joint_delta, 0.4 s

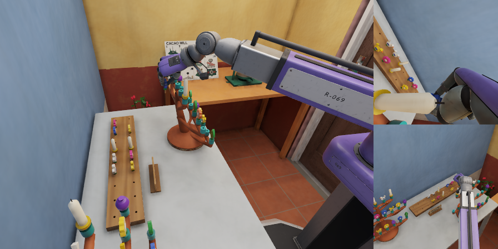R joints 39 99 93 9 -49 -57, 618 -445 1135, 9 -54 -84, 100 7 6, 0, tips 15 41 122, 16 61 122, 7 32 71, -8 29 64, -17 31 56. Torso joints 710. Base. Camera 683 267 1468, -17 -78 -60, -98 18 4

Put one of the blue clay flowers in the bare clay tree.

R570524461558463426500t502516493i502486496m500500500r500500499l501500500 B500500500
